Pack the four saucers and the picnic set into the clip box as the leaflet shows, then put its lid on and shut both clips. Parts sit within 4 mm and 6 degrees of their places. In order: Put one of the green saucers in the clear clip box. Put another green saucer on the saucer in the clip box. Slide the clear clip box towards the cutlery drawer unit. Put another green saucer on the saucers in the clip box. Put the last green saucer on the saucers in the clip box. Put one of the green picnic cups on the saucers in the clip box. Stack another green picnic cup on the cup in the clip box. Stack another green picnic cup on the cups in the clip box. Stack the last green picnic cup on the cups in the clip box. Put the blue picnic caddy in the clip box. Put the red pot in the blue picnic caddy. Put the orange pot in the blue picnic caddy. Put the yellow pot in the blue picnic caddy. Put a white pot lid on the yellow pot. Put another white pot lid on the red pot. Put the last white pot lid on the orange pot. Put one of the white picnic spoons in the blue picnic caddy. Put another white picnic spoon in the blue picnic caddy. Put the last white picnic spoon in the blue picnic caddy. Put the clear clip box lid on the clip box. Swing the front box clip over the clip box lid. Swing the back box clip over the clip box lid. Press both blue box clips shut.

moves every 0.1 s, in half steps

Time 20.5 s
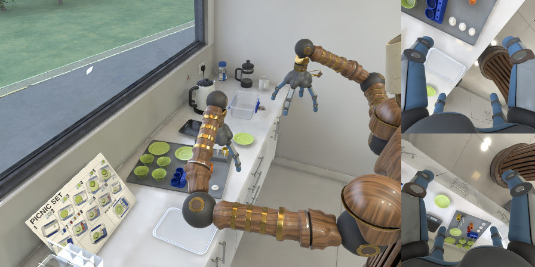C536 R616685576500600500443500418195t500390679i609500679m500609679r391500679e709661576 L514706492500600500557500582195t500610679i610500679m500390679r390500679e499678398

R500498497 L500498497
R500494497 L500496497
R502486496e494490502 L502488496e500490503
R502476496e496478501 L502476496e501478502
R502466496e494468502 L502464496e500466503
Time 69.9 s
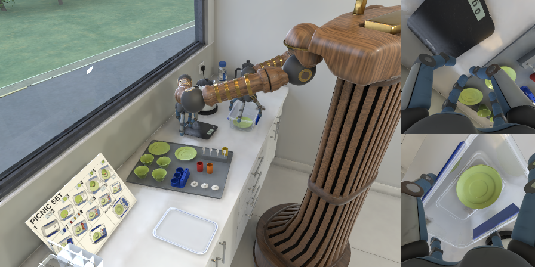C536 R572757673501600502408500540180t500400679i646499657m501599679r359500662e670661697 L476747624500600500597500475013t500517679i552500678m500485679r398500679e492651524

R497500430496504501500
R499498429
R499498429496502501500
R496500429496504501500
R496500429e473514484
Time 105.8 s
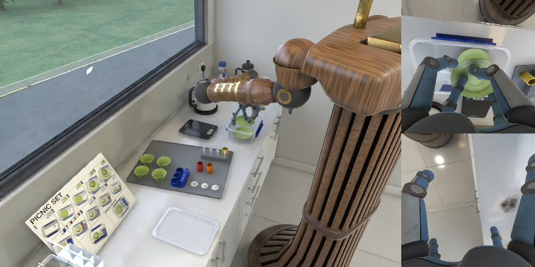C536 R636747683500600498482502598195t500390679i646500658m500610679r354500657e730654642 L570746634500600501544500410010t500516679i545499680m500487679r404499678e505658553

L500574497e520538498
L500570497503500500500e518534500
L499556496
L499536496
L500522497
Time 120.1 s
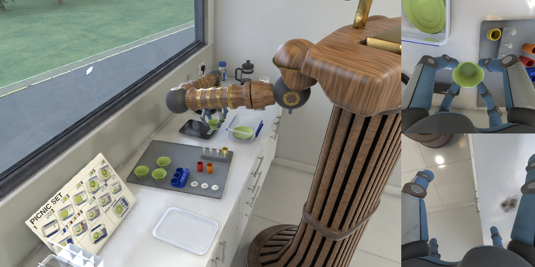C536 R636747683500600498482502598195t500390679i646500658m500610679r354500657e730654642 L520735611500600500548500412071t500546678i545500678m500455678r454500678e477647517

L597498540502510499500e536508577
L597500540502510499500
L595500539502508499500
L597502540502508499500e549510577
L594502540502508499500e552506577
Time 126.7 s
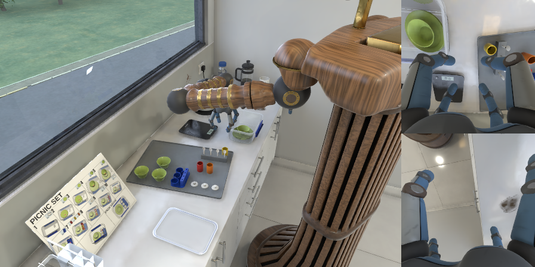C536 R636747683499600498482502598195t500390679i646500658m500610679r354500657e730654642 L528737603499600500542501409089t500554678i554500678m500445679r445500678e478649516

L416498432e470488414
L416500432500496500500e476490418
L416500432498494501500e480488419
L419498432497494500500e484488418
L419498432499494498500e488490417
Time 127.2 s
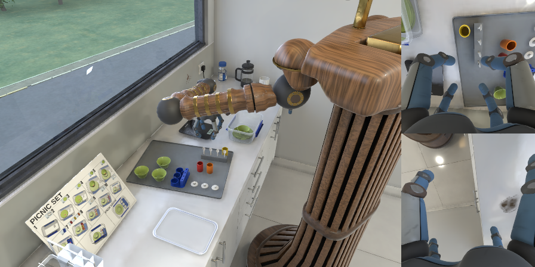C536 R636747683499600498482502598195t500390679i646500658m500610679r354500657e730654642 L506737585500600500546500411089t500554678i554500678m500445679r445500678e471645491

L418500431500494500500e491488417
L416502432500494500500e495488422
L415502434500494500500e499488429
L415504434e502488432
L418508434498496501500e504492435
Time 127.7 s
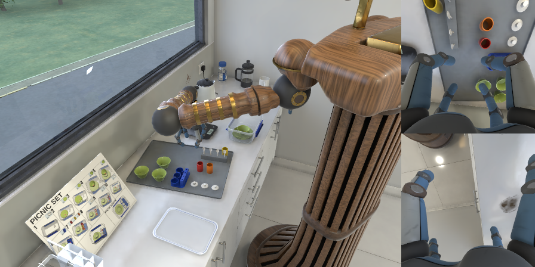C536 R636747683500600498482502598195t500390679i646500658m500610679r354500657e730654642 L483738567500600500550500413089t500554678i554500678m500445679r445500678e470642468

L421512434500494500500e507494441
L421518434500494500500
L422522435500494503500
L420526437500494503500
L420528437500496500500e511506461
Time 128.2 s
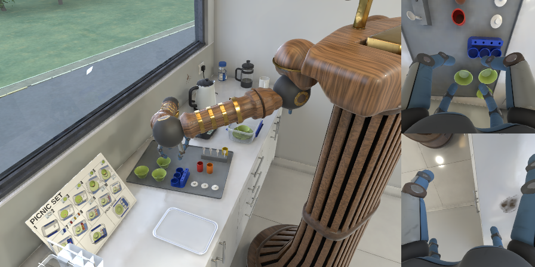C536 R636747682500600498482502598195t500390679i646500658m500610679r354500657e730654642 L461744550500600500555500416089t500554678i554500678m500445679r445500678e473642451

L423528437500496500500e509502468
L429526440501494502500e509506474
L436524445e508510479
L450520459498496501500e505506490
L468512472
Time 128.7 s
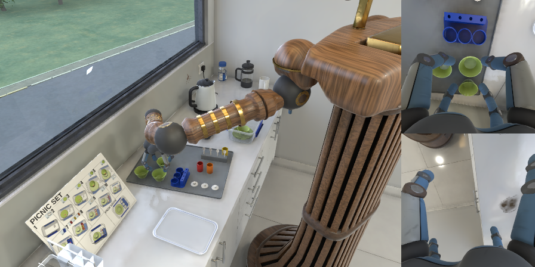C536 R636747682500600498482502598195t500390679i646500658m500610679r354500657e730654642 L443751536501600500558500418089t500554678i554500678m500445679r445500678e475643443

L485504486
L496500495501500502500
L502498499
hold
hold
hold
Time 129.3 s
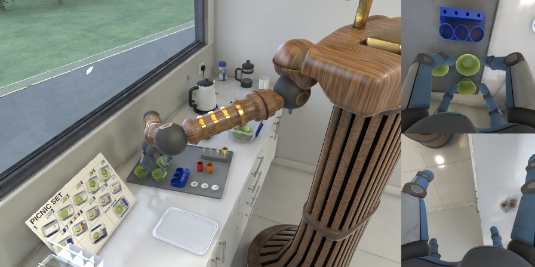C536 R636747682500600498482502598195t500390679i646500658m500610679r354500657e730654642 L442751535500600501558500419089t500554678i554500678m500445679r445500678e476644442

hold
hold
L504498502
hold
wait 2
L503510500t500504500i504500500m500497500r497500500
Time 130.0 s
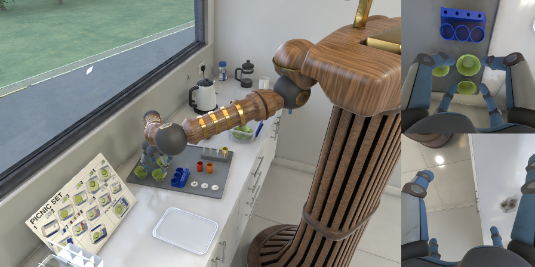C536 R636747682500600498482502598195t500390679i646500658m500610679r354500657e730654642 L442751535500600501558500419089t500554678i554500678m500445679r445500678e476644443

L503522500
L503530500
L502534499
L502538499
L502538499498500501500
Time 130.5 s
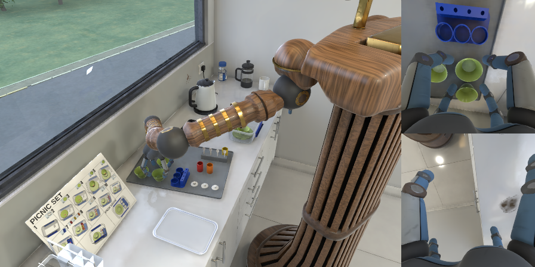C536 R636747683500600498482502598195t500390679i646500658m500610679r354500657e730654642 L442760536500600500558500419096t500558678i558500678m500442679r443500678e477649445

L502530499e499514517
L502520499
L502508499
hold
hold
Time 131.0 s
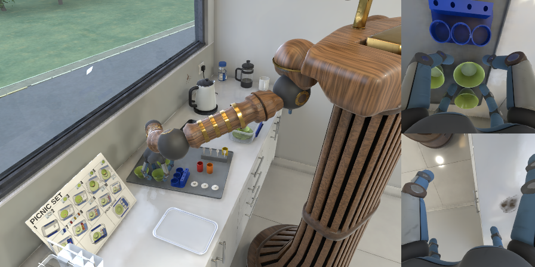C536 R636747682500600498482502598195t500390679i646500658m500610679r354500657e730654642 L442765536500600500558500419096t500558678i558500678m500442679r443500678e477652446

hold
Lt500496500i495500500m500505500r505500500
Lt500490500i490500500m500511500r510500500
Lt500489500i489500500m500511500r511500500
Lt500499500i497500500m500503500r503500500
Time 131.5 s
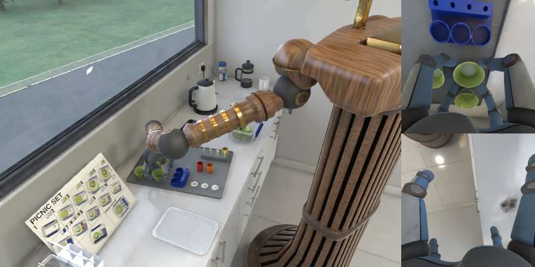C536 R636747683500600498482502598195t500390679i646500658m500610679r354500657e730654642 L442765536500600500558500419077t500548678i549500678m500452679r452500679e477652446

Lt500496499i493500498m500508498r508500498
Lt500491497i487500496m500514496r514500496
Lt500489497i485500496m500515496r515500496
hold
hold
L502480499
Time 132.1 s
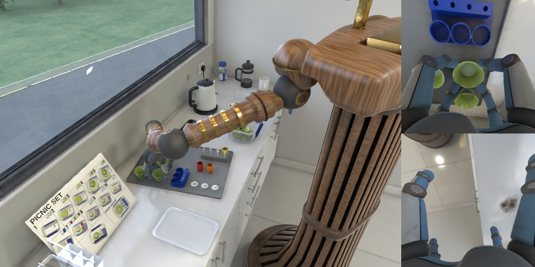C536 R636747683500600498482502598195t500390679i646500658m500610679r354500657e730654642 L442765536500600500558500419071t500547678i546500678m500456678r455501678e477652446

L502460499
L504442499
L508430503e492462494
L519418513e489454499
L535416525500502500500e487454509
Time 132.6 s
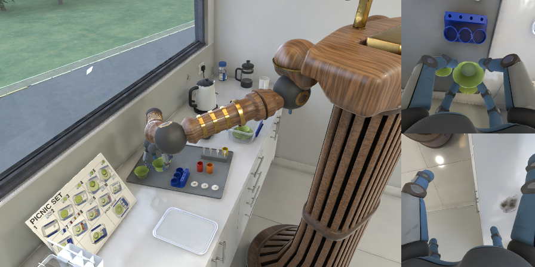C536 R636747682500600498482502598195t500390679i646500658m500610679r354500657e730654642 L445747538499600500558501419071t500547678i546500678m500456678r455501678e475643443

L554426540e486462520
L567442552500504500500
L578460559500506497500
L584476562500506497500e485498550
L584488562499506498500e485502559
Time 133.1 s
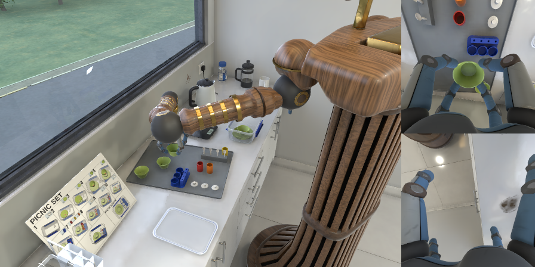C536 R636747683500600498482502598195t500390679i646500658m500610679r354500657e730654642 L465735553499600500554500416071t500547678i546500678m500456678r455501678e472637450

L584492562500506500500e487508564
L585496564e490514567
L585498564502504499500e492518576
L585498564502506499500e494516578
L584498565502506499500e496516581
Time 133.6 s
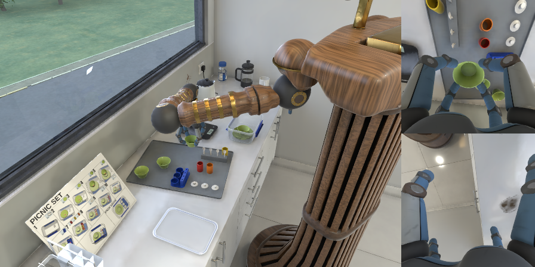C536 R636747683500600498482502598195t500390679i646500658m500610679r354500657e730654642 L487735571500600500550500414071t500547678i546500678m500456678r455501678e469639468

L584498565502506499500e500516588
L584500562500506500500e503516588
L584498562500506500500e507516590
L582498563502506499500e511516591
L584498562502506499500e515514593
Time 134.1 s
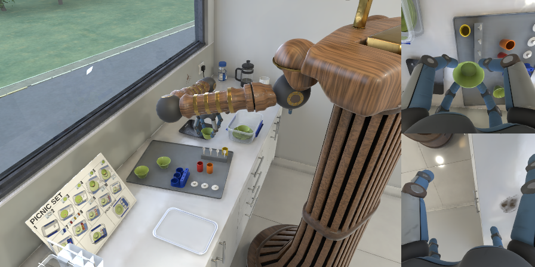C536 R636747683500600498482502598195t500390679i646500658m500610679r354500657e730654642 L510735589500600500546500411071t500547678i546500678m500456678r455501678e470643491

L584498562
L584498562502504499500
L584500562502506499500e529514594
L584500562501506502500e534508596
L583498561501506502500e539508596
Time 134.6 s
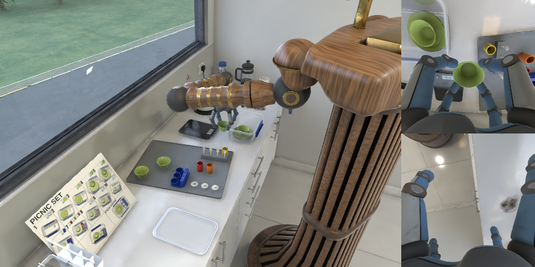C536 R636747683500600498482502598195t500390679i646500658m500610679r354500657e730654642 L533735606500600500542500409071t500547678i546500678m500456678r455501678e477646517

L583498561502506499500e544510592
L583498561502506499500e547512587
L583502561t500492498m501512496r512498496e551514583
L581504559503504500500e556512582
L573506553503506500500e555508574
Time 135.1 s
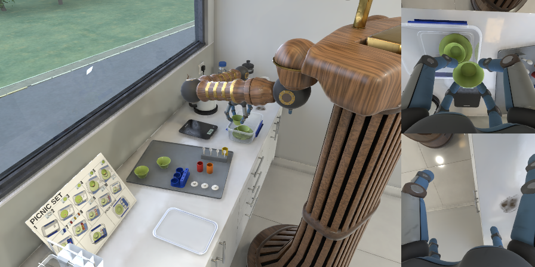C536 R636747683500600498482502598195t500390679i646500658m500610679r354500657e730654642 L555736624500600500537500407071t500546678i546500678m500456678r455500677e490649540

L562506546e550506563
L543506531502502499500
L525504516502502499500
L510500505
L503498500
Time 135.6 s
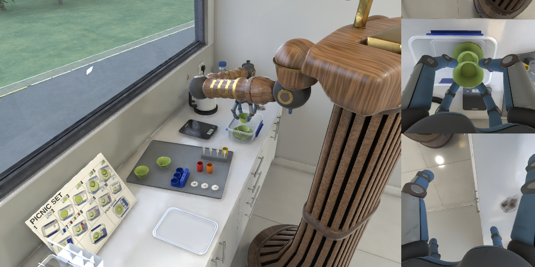C536 R636747683500600498482502598195t500390679i646500658m500610679r354500657e730654642 L564737631500600500536500407071t500546678i546500678m501456678r455500677e499650550

hold
hold
Lm500512496r512500497
hold
hold
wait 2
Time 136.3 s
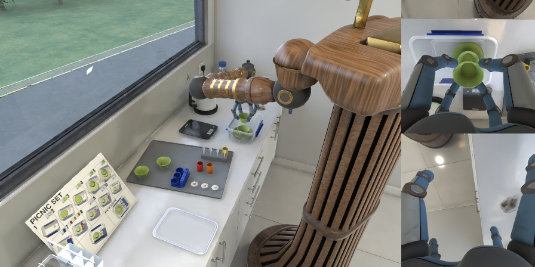C536 R636747683500600498482502598195t500390679i646500658m500610679r354500657e730654642 L564737631500600500536500407071t500546678i546500678m500456678r455500678e499650550

L498498494
hold
hold
hold
L499516498
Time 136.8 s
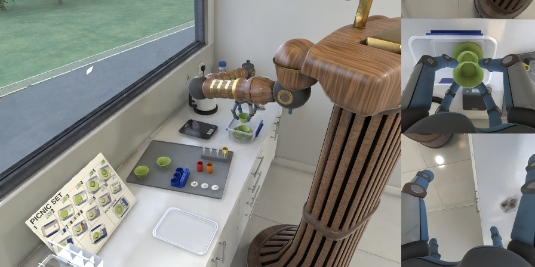C536 R636747683500600498482502598195t500390679i646500658m500610679r354500657e730654642 L564738630500600500536500407071t500546678i546500678m500456678r455500678e498650550

L497536500502502499500
L496558498
L497570497e516534500
L500564497e517528504
L500548497e514526501
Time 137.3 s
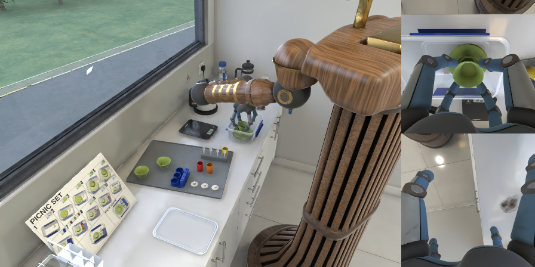C536 R636747683500600498482502598195t500390679i646500658m500610679r354500657e730654642 L563754631501600500535500406071t500546678i546500678m500456678r455500678e501658549

L499534496i487499496m499512496e511520501
L500522497
hold
L500500497
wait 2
Lt500496499i494500498m500506498r506500498
Lt500500499i499500500m500501500r501500500
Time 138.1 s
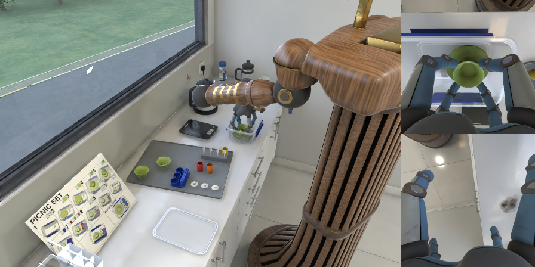C536 R636747683500600498482502598195t500390679i646500658m500610679r354500657e730654642 L563758631501600501535500406071t500546678i546500678m500456678r455501678e502661549

Lt500501500i501500500m500499500r499500500
Lt500502500i502500500m500499500r499500500
Lt500502500i502500500m500498500r498500500
Lt500503500i502500500m500497500r497500500
Lt500505500i505500500m500493500r493500500
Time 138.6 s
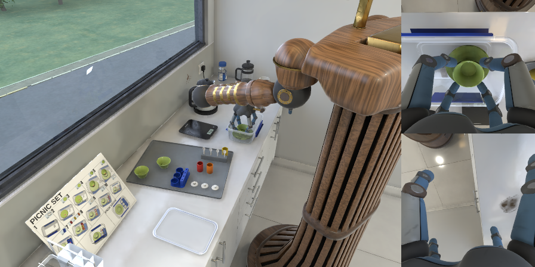C536 R636747683500600498482502598195t500390679i646500658m500610679r354500657e730654642 L563758631501600501535500406078t500550678i549500678m500453678r452501678e502661549

L500498497499500498500i505500500m500493500
Lt500503501i505500501
hold
L497490497
L497472497
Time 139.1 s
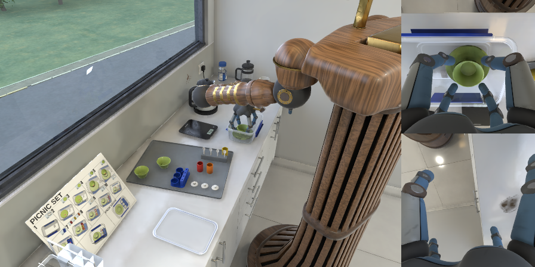C536 R636747683500600498482502598195t500390679i646500658m500610679r354500657e730654642 L563758631501600500535499406089t500554679i554500679m500446678r446501678e502661549

L500448497r499499501
L500430497e488464508
L482428486500498500500e476460494
L452436470500494500500e459466469
L426456453500488500500e450480446
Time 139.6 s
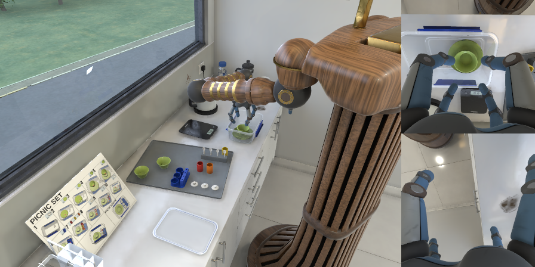C536 R636747683499600498482502598195t500390679i646500658m500610679r354500657e730654642 L559741628501600501537500407089t500554679i554500679m500446678r445500679e495652545

L411476445500486500500e448492431
L406488442499486498500e449490427
L406492442497486500500
L407494443498486501500
L410494443498486501500e464494425
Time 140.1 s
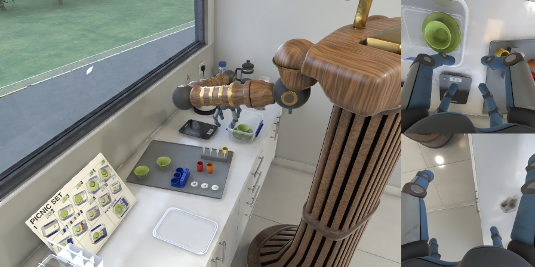C536 R636747683499600498482502598195t500390679i646500658m500610679r354500657e730654642 L534737613501600501549500413089t500554679i554500679m500446678r445500679e481650524

L409496442498486501500e466490426
L409496442500488500500e471490424
L407498440500488500500e475492423
L407498443498486501500e479492428
L407498443498486501500e483490432
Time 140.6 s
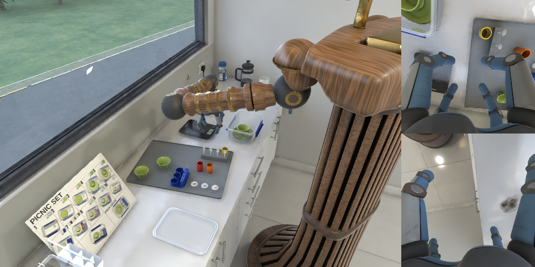C536 R636747683499600498482502598195t500390679i646500658m500610679r354500657e730654642 L509737598500600501559500419089t500554679i554500679m500446678r445500679e473647501

L407498443498486501500e486492430
L410502443500486500500e490496431
L410504443499486498500e493494437
L409508442498486501500e495494443
L410512443498486501500e499502448
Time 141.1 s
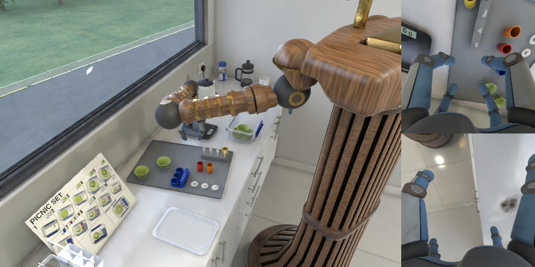C536 R636747683499600498482502598195t500390679i646500658m500610679r354500657e730654642 L484738583501600500569500428089t500554679i554500679m500446678r445500679e470645481

L411520445500486500500e502506451
L410526446500486500500e503506455
L411532445500486503500
L414534445500486503500
L420532448500488503500e506514473
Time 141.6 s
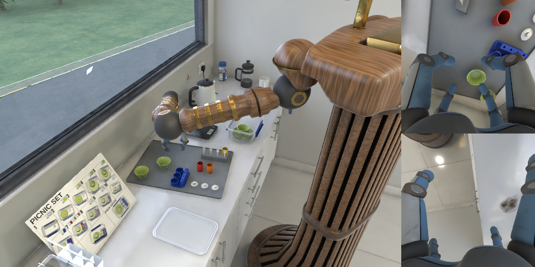C536 R636747683500600498482502598195t500390679i646500658m500610679r354500657e730654642 L459746569501600500578500438089t500554679i554500679m500446678r445500679e471648468

L426528453500490503500e504508483
L443522465501492502500e503510492
L463514476500494500500e503508497
L482506486
L495500494500498503500
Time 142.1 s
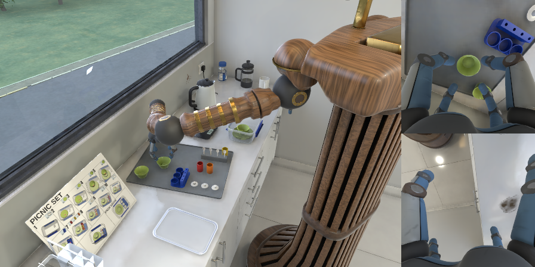C536 R636747683500600498482502598195t500390679i646500658m500610679r354500657e730654642 L446751560501600500582500443089t500554679i554500679m500446678r445500679e472649464

hold
hold
L502498499500500500500
hold
hold
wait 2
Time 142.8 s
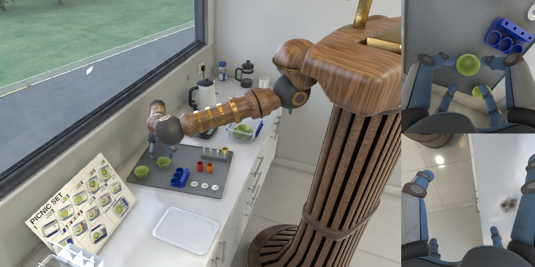C536 R636747683500600498482502598195t500390679i646500658m500610679r354500657e730654642 L445751560500600500582500443089t500554679i554500679m500446678r445500679e472649463

L504500502
hold
hold
hold
L502510496t500503500i503500500m500497501r497500500
